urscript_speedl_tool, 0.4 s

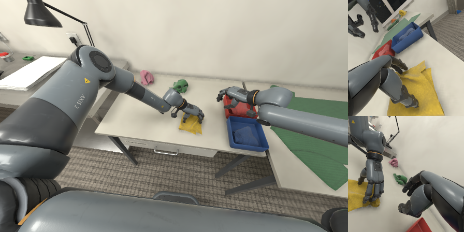R 255 439 429, -19 94 28, -53 -34 78, 31, tips 17 24 123, 26 71 124, 6 71 125, -13 40 67. L 112 586 419, 8 100 0, -100 8 -1, 82, tips 17 2 124, 28 -95 125, 6 -97 125, -17 -96 121. Base. Head 6 52. Camera 1418, 0 79 62, 100 0 0

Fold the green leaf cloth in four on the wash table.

speedl(in_tool([0.000, 0.000, 0.000, 0.00, 0.00, 0.00]), a=5) # right
rq_move(173) # right
set_thumb([0.000, 0.000, 0.000]) # right
set_index([0.000, 0.000, 0.000]) # right
set_middle([0.000, 0.000, 0.000]) # right
set_ring([0.000, 0.000, 0.000]) # right
speedl(in_tool([0.004, 0.003, 0.025, -0.08, 0.01, 0.10]), a=5) # left
rq_move(87) # left
set_thumb([0.000, -0.023, 0.002]) # left
set_index([-0.002, 0.017, 0.003]) # left
set_middle([0.000, 0.008, 0.000]) # left
set_ring([0.001, 0.009, 0.000]) # left
set_base([0.000, 0.000, 0.000])
set_head([0.00, 0.00])
